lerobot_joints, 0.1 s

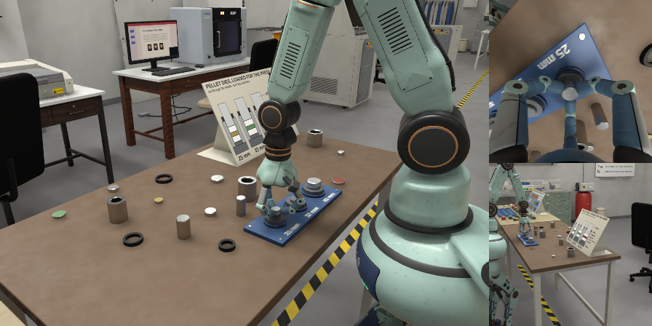R joints 21 15 143 11 16 -22, 262 -108 38, 0 0 -100, 99 -16 0, 20, tips 0 -19 132, 15 9 132, -15 8 132. Torso joints 282. Base. Camera 311 693 511, 3 -92 -39, -100 -3 0
{"j1.pos": 21.2, "j2.pos": 15.0, "j3.pos": 142.5, "j4.pos": 10.6, "j5.pos": 15.7, "j6.pos": -22.1, "grip.pos": 14, "thumb_x.pos": 0.0, "thumb_y.pos": -19.3, "thumb_z.pos": 132.0, "index_x.pos": 15.3, "index_y.pos": 8.6, "index_z.pos": 131.8, "middle_x.pos": -15.0, "middle_y.pos": 8.5, "middle_z.pos": 132.5, "t1.pos": 282.5, "forward.pos": 0.0, "left.pos": 0.0, "turn_left.pos": 0.0}

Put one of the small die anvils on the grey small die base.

{"j1.pos": 21.2, "j2.pos": 15.2, "j3.pos": 142.5, "j4.pos": 10.8, "j5.pos": 15.5, "j6.pos": -22.3, "grip.pos": 3, "thumb_x.pos": 0.0, "thumb_y.pos": -15.2, "thumb_z.pos": 130.0, "index_x.pos": 10.0, "index_y.pos": 5.6, "index_z.pos": 128.7, "middle_x.pos": -9.0, "middle_y.pos": 5.1, "middle_z.pos": 129.1, "t1.pos": 282.5, "forward.pos": 0.0, "left.pos": 0.1, "turn_left.pos": 0.0}
